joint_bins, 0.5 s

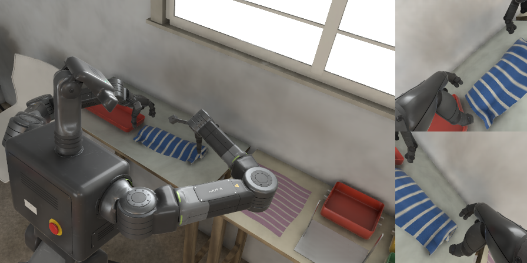R joints 95 38 -85 108 53 -68 54, 561 -82 853, 7 1 -100, 93 35 7, 73, tips 15 3 125, 23 90 125, 6 90 125, -10 40 66, -21 39 60. L joints 65 46 -49 122 42 -89 51, 521 183 855, 8 -1 -100, -99 9 -8, 78, tips 15 0 124, 24 -93 126, 7 -93 126, -10 -40 66, -22 -39 60. Torso joints 179. Base. Camera -319 -608 1757, 65 41 -64, 58 -81 7

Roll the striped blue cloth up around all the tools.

123 112 127 110 124 110 156 192 128 128 128 128 128 128 128 128 128 128 128 128 128 128 128 133 110 119 111 115 99 160 207 128 128 128 128 128 128 128 128 128 128 128 128 128 128 128 128 128 128 128
